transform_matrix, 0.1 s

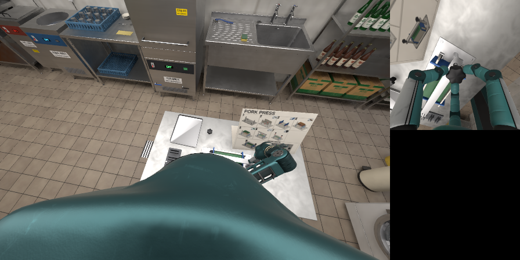R 350 -285 162, 0 0 -100, -100 0 0, 35, tips 0 -24 153, 24 14 152, -22 13 152. Base. Camera 94 11 865, 47 8 -88, 17 -99 0
matrix: 0.000 -1.000 0.002 0.350 -1.000 0.000 -0.004 -0.285 0.004 -0.002 -1.000 0.162; gripper: 0.035; thumb: 0.000 -0.024 0.153; index: 0.024 0.014 0.152; middle: -0.022 0.013 0.152
base: 0.000 0.000 0.000

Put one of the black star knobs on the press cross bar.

matrix: 0.000 -1.000 0.002 0.349 -1.000 0.000 -0.004 -0.285 0.004 -0.002 -1.000 0.159; gripper: 0.020; thumb: 0.001 -0.012 0.148; index: 0.008 0.000 0.144; middle: -0.011 0.011 0.148
